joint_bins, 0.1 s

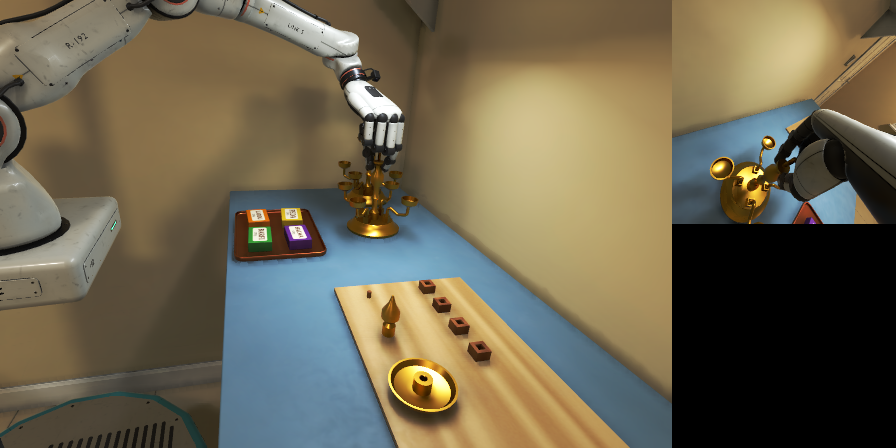R joints -24 48 58 -69 95 72, 771 151 173, 1 -5 -100, 38 -92 5, 0, tips 9 50 176, 29 79 177, 10 63 100, -14 58 89, -30 57 80. Torso joints 505. Base. Camera 393 -678 392, 29 87 -39, 95 -30 5

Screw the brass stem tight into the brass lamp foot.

128 128 128 128 128 128 0 129 128 127 128 128 128 128 128 128 128 128 128 128 128 128 128 128 128 128
